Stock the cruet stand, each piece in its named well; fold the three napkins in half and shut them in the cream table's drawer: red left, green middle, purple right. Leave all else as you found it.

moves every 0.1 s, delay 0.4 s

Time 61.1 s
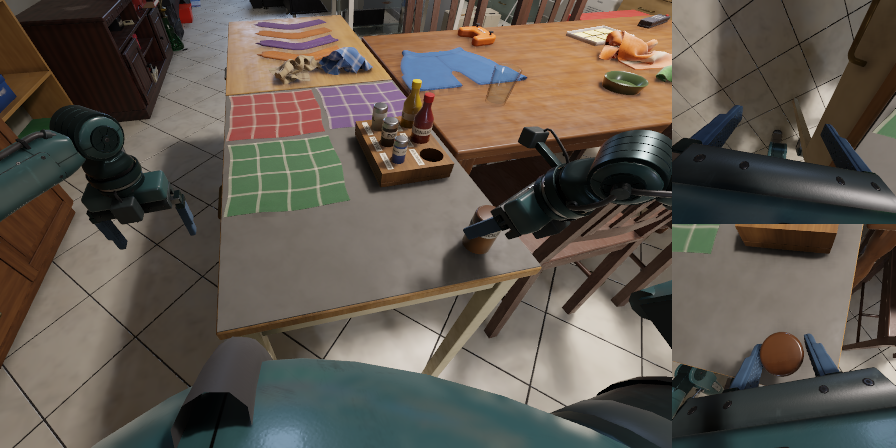C548 R562602338470586540581501559054e632538265 L419615340500600500596500528110e391563271 E484548

hold
hold
R500492503500501499500
R499483505500502499500
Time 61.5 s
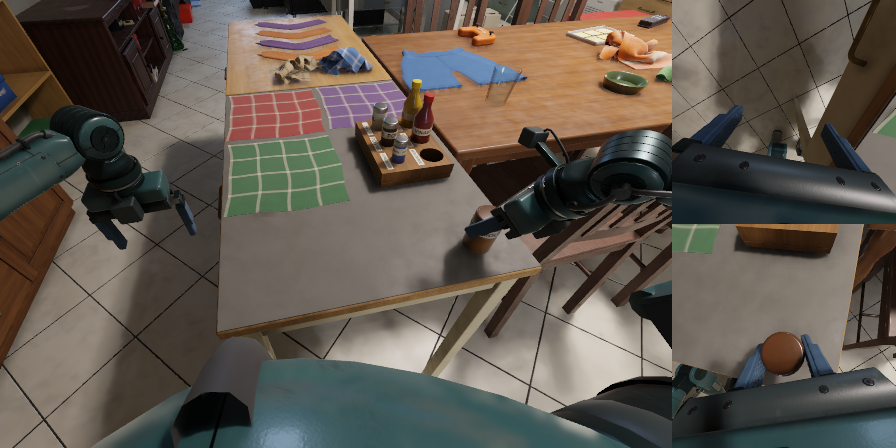C548 R562602338470586540581501559048e632538265 L419615340500600500596500528110e391563271 E484548

R498474508500504500500
R497470511500505501500
R496474520500506500500
R494481530500508500500
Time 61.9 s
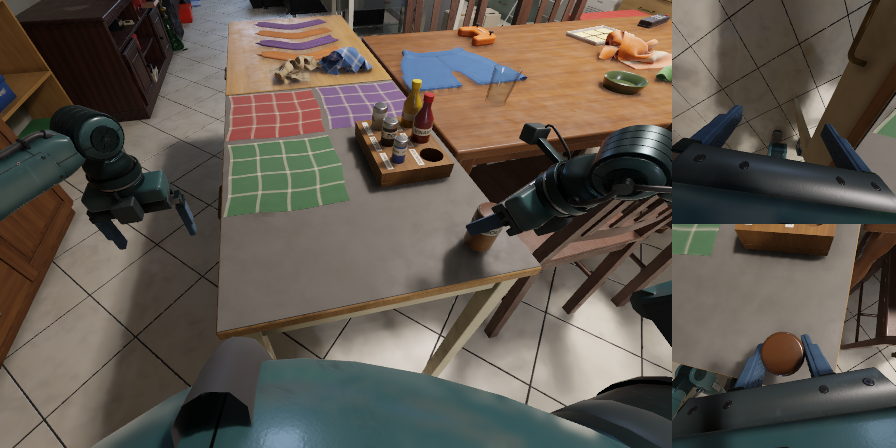C548 R562600338471587541582500558048e631538265 L419615340500600500596500528110e390563271 E484548

R493490536500508500500
R492496539500508500500
R492499540501508500500
R493500540501508500500
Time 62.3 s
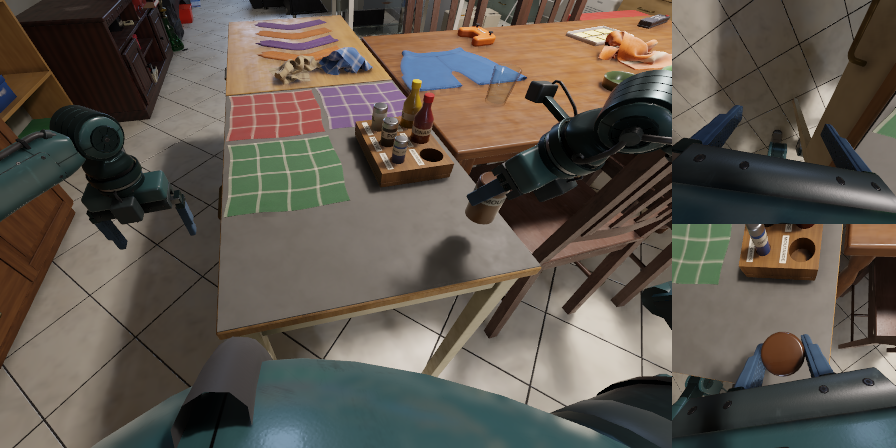C548 R561589345474587543586500551048e631540269 L419615340500600500596500528110e391563271 E484548

R493500540501508500500
R493499540500509500500
R493498539500509500500
R493499538501508500500
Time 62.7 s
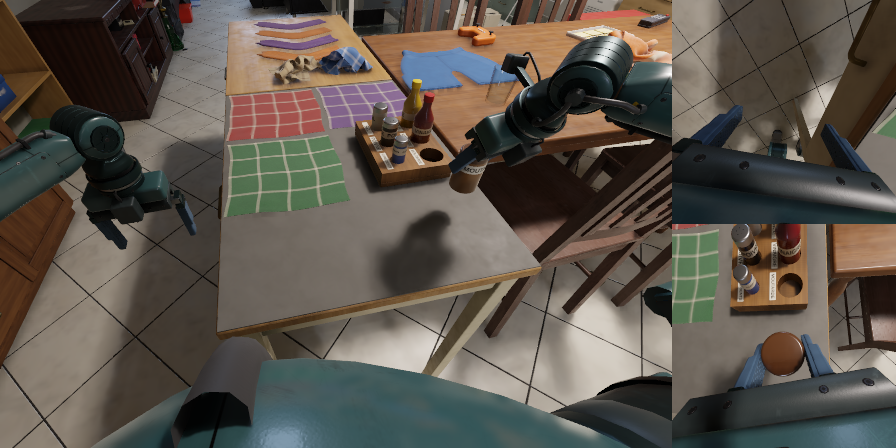C548 R558587363480587545592501540048e625545285 L419615340500600500596500528110e391563271 E484548

R494502534501507500500
R495504530501506500500
R496507521
R497509512
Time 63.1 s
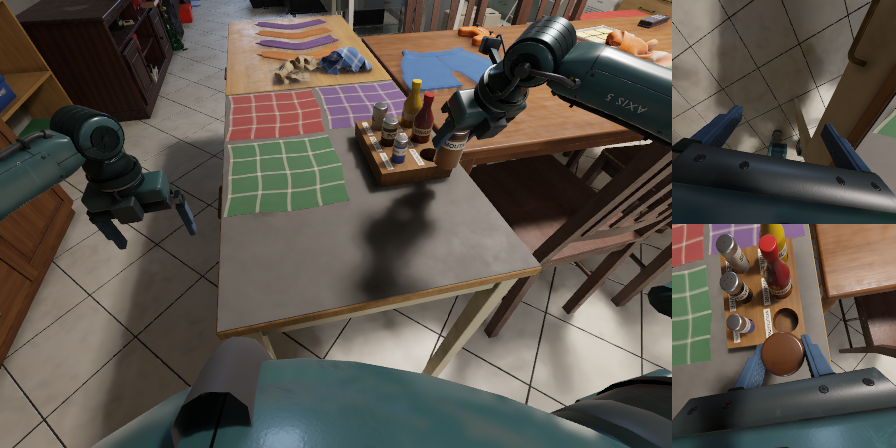C548 R554587380486587547596501528048e616549299 L419615340500600500596500528110e391563271 E484548

R500506505
hold
hold
hold
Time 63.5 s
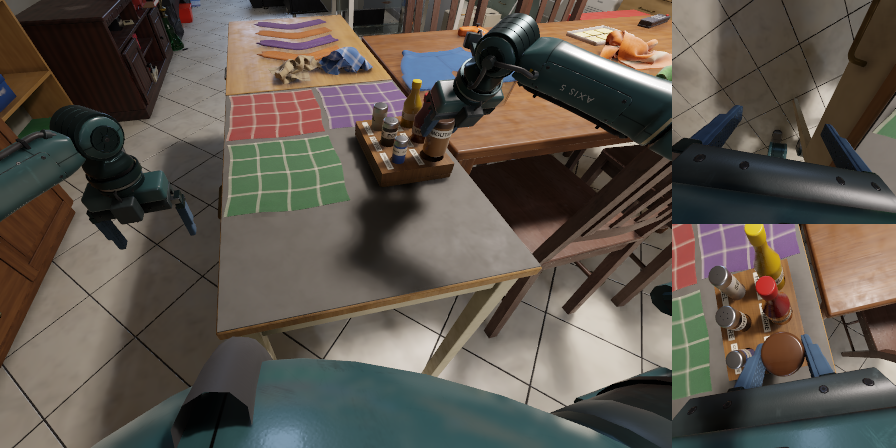C548 R552590391489587548598501521048e607551308 L419615340500600500596500528110e391563271 E484548

R499500500
R499502500
R500504499
R500505499
R500505500
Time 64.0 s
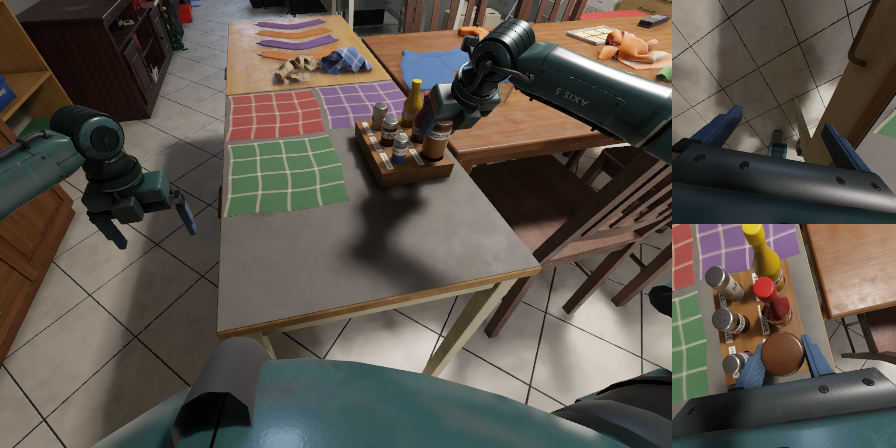C548 R552591392489587549598501521048e607552308 L419615340500600500596500528110e391563271 E484548

R500505500
R500505500
R500505499
R500505500
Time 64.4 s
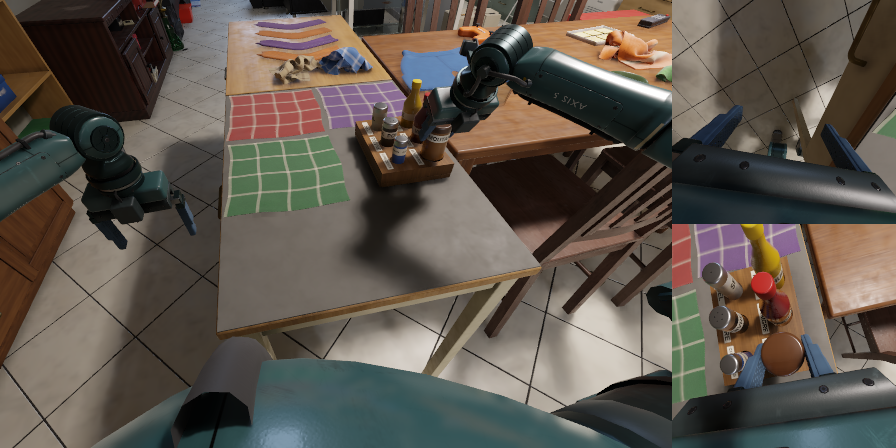C548 R552593392489587549598501521048e607552308 L419615340500600500596500528110e390563271 E484548

R500505500
R500505500
R500505499
R500506499
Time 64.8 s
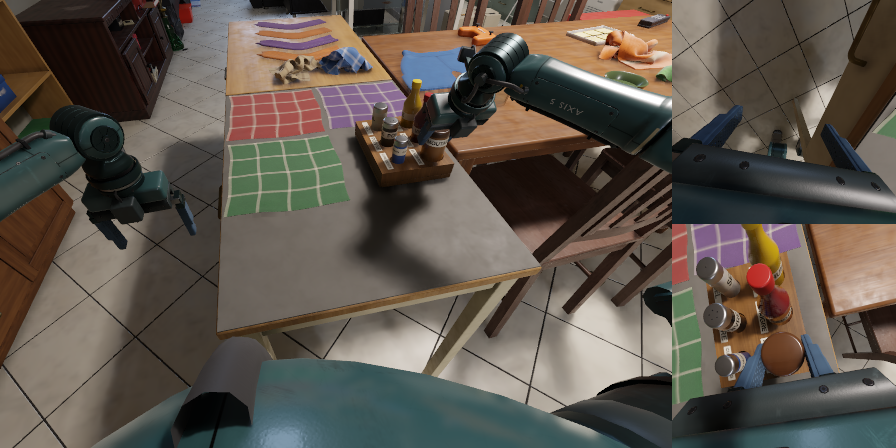C548 R552595392489587549598501521048e607553308 L419615340500600500596500528110e391563271 E484548

R500505500
R500505500
R500505500
R500500500
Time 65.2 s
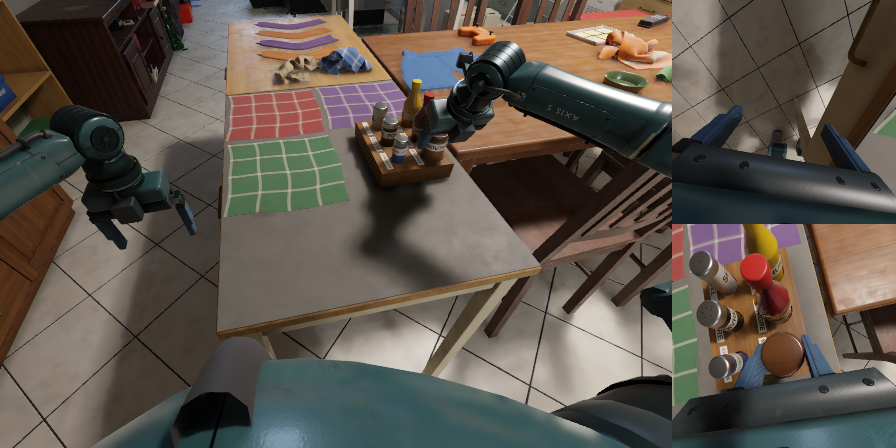C548 R552598392489587549598501521048e607554308 L419615340500600500596500528110e391563271 E484548

hold
hold
hold
hold
